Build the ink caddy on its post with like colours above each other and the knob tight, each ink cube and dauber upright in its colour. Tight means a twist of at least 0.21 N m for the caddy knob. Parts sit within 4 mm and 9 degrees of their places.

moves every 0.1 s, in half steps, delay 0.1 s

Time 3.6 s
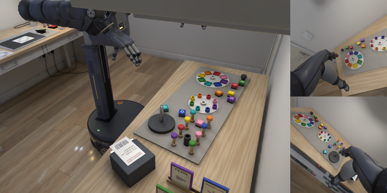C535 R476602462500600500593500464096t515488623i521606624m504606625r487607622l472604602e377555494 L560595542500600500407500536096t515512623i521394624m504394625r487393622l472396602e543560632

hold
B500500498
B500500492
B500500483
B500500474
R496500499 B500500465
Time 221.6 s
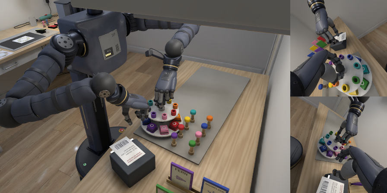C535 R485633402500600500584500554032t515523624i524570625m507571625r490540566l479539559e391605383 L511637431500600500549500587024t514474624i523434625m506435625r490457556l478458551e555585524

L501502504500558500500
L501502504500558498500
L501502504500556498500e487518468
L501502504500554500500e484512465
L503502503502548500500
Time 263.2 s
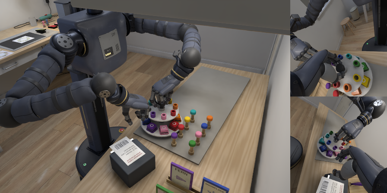C535 R485633402500600500584500554032t515523624i524570625m507571625r490540566l479539559e391605383 L511637431500600500597500522024t518474624i524433626m506436625r490457556l478458551e548593510

Lt500502500i500498500m500498500
Lt500503500i500497500m500497500
Lt500504500i500495500m500495500
Lt498506500i500493499m500491500r500500503l500501501
Lt498503500i500495499m501492500r500502506l501502505
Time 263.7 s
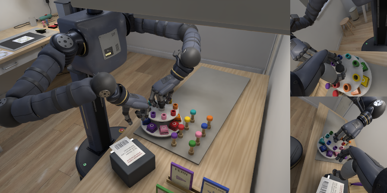C535 R486633402500600500584500554032t515523624i524570625m507571625r490540566l479539559e391605383 L511638432500600500598500522036t518479624i524427626m505429625r490457557l478458551e548593510

Lt497502500m501496500r500501504l500502504
Lr500502505l501501506
Lr500501504
Li500501500r500502503l501501504
Lr500500502l500500502
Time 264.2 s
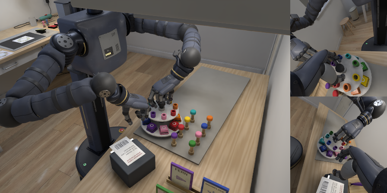C535 R485633402500600500584500554032t515523624i524570625m507571625r490540566l479539559e391605383 L511638432500600500598500522041t515481624i524425625m506425625r490460564l479461559e548593510

L500500500500494500500r500500502l500500501
L500500500500486500500
L500500502500472500500
L498500500500460500500
L500500500500446500500e522484542
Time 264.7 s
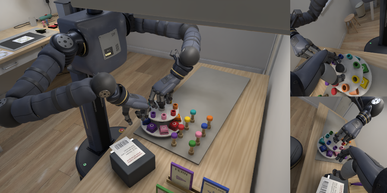C535 R485633402500600500584500554032t515523624i524570625m507571625r490540566l479539559e391605383 L511638432500600500592499540041t515481624i524426625m506425625r490460566l479461560e551593515

L500500500498432500500e523474546
L500498502498422500500e523462548
L500498502498418500500
L500500502500420502500
L500498500500422502500
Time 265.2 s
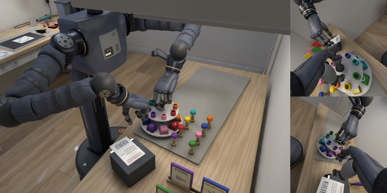C535 R485633403500600500584500554032t515523624i524570625m507571625r490540566l479539559e391605383 L511638432500600500545500589041t515481624i524426625m506425625r490460566l479461560e555583525

L500500500500424500500e498482500
L498500500500428500500e496500491
Re498496500 L498500500498438500500e494498483
R500498500 L500498498498450500500
L498500500500464500500
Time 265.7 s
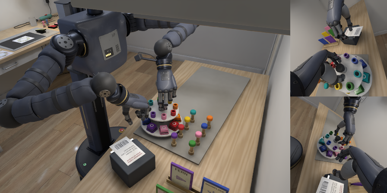C535 R486633402500600500584500554032t515523624i524570625m507571625r490540566l479539559e391605383 L511637432500600499487501599041t515481624i524426625m506425625r490460566l479461560e554579523

L500502502502476500500
L502498500500488500500
L500500500
hold
hold
Lt500498500i500502500m500502500
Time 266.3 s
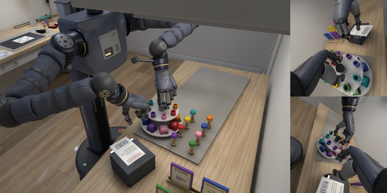C535 R485633402500600500584500554032t515523624i524570625m507571625r490540566l479539559e391605383 L511638432500600499476500597041t515481624i524426625m506425625r490460566l479461560e553580521

Lt500495500i500504500m500504500
Li500504500m500504500
Lt500496500i500504500m500504500
Lt500497500i500504500m500504500
Lt500497500i500504500m500504500
Lt500496500i500504500m500504500
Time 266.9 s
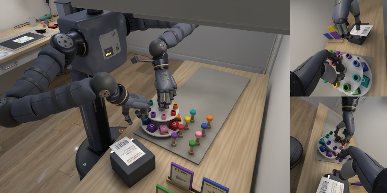C535 R485633402500600500584500554032t515523624i524570625m507571625r490540566l479539559e391605383 L511638432500600500477500597029t515476624i524432625m506432625r490460566l479461560e553580521

Lt500501500i500499500m500504500
Lm500502500
Lt501489498i499506499m500504499r500500499l500500499
Lt502478494i499512497m500509496r500500497l500500497
Ll501500497
Lt502477493i498511497m499510496r500500497
Li498512497m499511496r500500497l501499498
Lt502476492l500500498
